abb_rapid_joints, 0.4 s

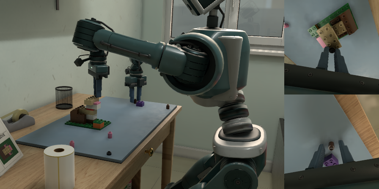R joints 87 69 -100 102 -94 78 -121, 434 -362 32, 0 0 -100, -42 -91 0, 36. L joints 104 12 -103 87 -76 81 -63, 462 0 137, 0 0 -100, 71 -71 0, 15. Torso joints 301. Base. Camera -134 1160 449, 32 -92 -23, -94 -34 4
T_ROB_R: MoveAbsJ [86.9,68.5,-99.9,102.1,-93.6,77.8,-121.2], vmax, fine, tool0;
T_ROB_R: g_MoveTo 35.9;
T_ROB_L: MoveAbsJ [103.8,12.4,-102.8,86.5,-75.8,81.2,-63.4], vmax, fine, tool0;
T_ROB_L: g_MoveTo 15.0;
Set_torso [300.9];
Set_base [0.0,0.0,0.0];

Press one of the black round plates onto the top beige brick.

T_ROB_R: MoveAbsJ [86.9,68.5,-99.9,102.0,-93.6,77.9,-121.2], vmax, fine, tool0;
T_ROB_L: MoveAbsJ [103.3,12.3,-103.1,86.4,-76.2,80.8,-63.4], vmax, fine, tool0;
T_ROB_L: g_MoveTo 0.1;
Set_base [-0.1,0.0,0.0];
